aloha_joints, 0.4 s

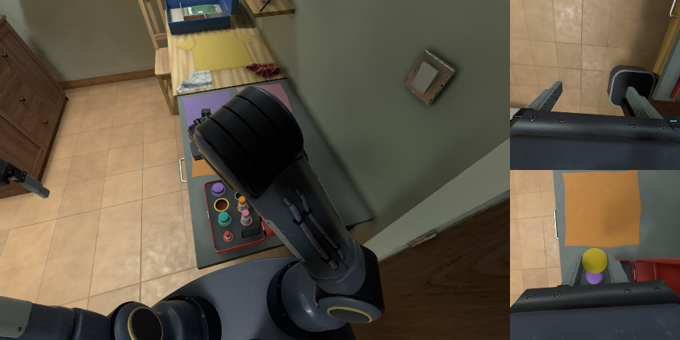R joints -59 53 -43 99 8 25 21, 527 -4 949, 43 0 -90, 0 -100 0, 40. L joints 20 14 -6 82 -17 75 -23, 419 460 1073, 0 0 -100, 0 -100 0, 110. Torso joints 530. Base. Head -15 55. Camera 42 -17 1533, 55 -15 -82, -26 -97 0
[0.357, 0.253, -0.105, 1.432, -0.296, 1.312, -0.401, 1.00, -1.035, 0.917, -0.757, 1.719, 0.143, 0.442, 0.373, 0.37, 0.530, 0.000, 0.000, 0.000, -0.264, 0.961]

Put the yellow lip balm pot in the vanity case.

[0.357, 0.253, -0.105, 1.432, -0.297, 1.310, -0.400, 1.00, -1.235, 0.901, -0.793, 1.959, 0.170, 0.321, 0.474, 0.28, 0.530, 0.000, 0.000, 0.000, -0.264, 0.961]
